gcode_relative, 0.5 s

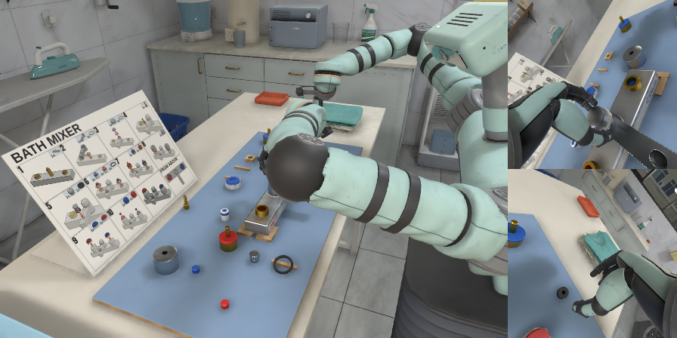R 541 -371 111, 0 0 -100, 31 -95 0, 33, tips 12 8 104, 12 70 106, 5 37 62. L 547 -1 108, 1 0 -100, -91 41 -1, 46, tips 13 -10 104, 20 -69 105, 5 -69 105. Base. Camera 264 759 587, 36 -79 -50, -92 -40 -3

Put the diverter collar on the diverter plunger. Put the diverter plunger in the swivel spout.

T1 G91 G1 X0.0 Y0.0 Z0.0 A0.0 B0.0 C0.0 S74.7
T1 M100 (thumb) 0.1 -18.3 -0.7
T1 M100 (index) 6.5 16.5 -0.8
T1 M100 (middle) -0.7 39.9 43.4
T2 G91 G1 X0.0 Y0.0 Z0.0 A0.0 B0.0 C0.0 S45.9
